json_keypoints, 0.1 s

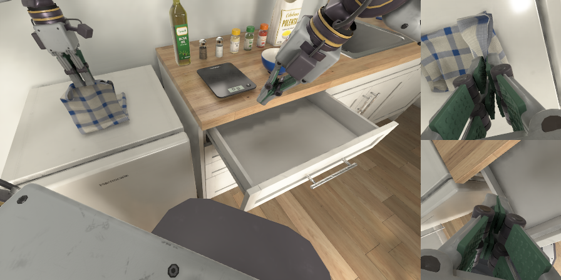R 472 26 309, 14 39 -91, -6 -91 -41, 0. L 422 549 264, -7 -5 -100, -77 -63 8, 3. Camera 98 29 552, 61 22 -76, 34 -94 0
{"right": {"points": [454.8, -21.5, 418.3, 472.4, 35.0, 313.4, 471.2, 16.8, 305.3]}, "left": {"points": [430.1, 555.3, 383.3, 413.0, 541.7, 264.7, 431.1, 556.4, 262.8]}}

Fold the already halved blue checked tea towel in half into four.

{"right": {"points": [454.2, -21.9, 418.9, 472.0, 34.8, 314.1, 470.8, 16.1, 305.8]}, "left": {"points": [403.7, 533.0, 393.2, 391.1, 522.8, 273.8, 407.8, 536.5, 272.8]}}
